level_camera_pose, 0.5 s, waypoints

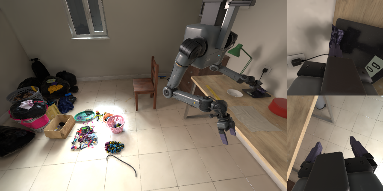R 524 664 450, 34 82 -45, -80 0 -60, 94. L 1242 734 1099, 84 54 10, -53 84 -6, 2. Base. Camera 1607, 0 60 80, 100 0 0
R631666363534582455420500440094 L810684525584554510447584494002 B500500500

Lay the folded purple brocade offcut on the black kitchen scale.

L806689524579561509439579493005
